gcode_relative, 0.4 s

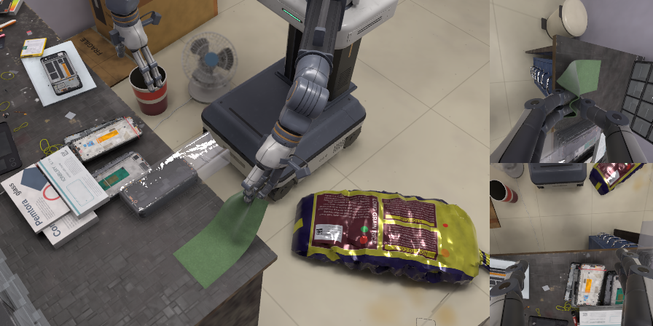R 664 90 916, 0 0 -100, 0 100 0, 126, tips 0 -75 146, 12 74 147, -12 74 147. L 682 533 876, 57 2 -82, 82 3 57, 0, tips 0 9 144, 12 0 145, -12 -1 145. Camera 1068 935 1768, -39 -43 -81, -75 66 1

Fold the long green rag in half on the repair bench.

T2 G91 G1 X39.7 Y1.0 Z-7.0 A3.5 B-0.1 C0.5 S0.4
